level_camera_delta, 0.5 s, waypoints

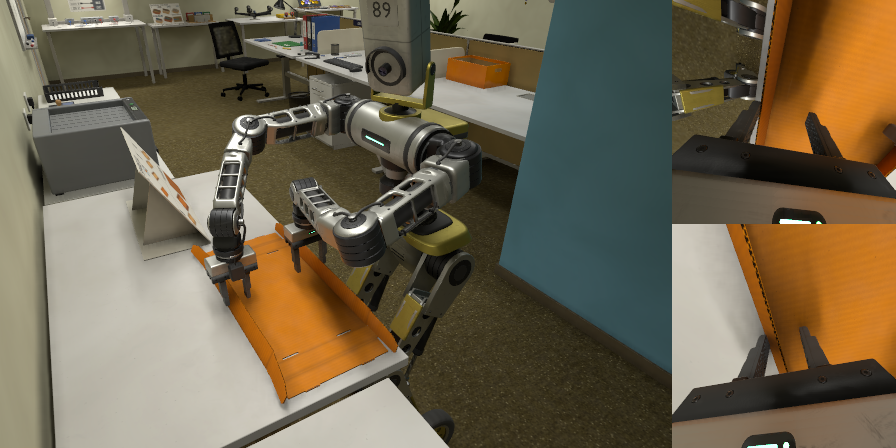R -245 705 876, 2 100 1, 86 -2 52, 43. L -70 679 982, 3 100 2, -86 4 -51, 64. Base. Camera 727, 0 50 87, 100 0 0

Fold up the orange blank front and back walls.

R508507503502499496497 L467515480498499503496 B499500500
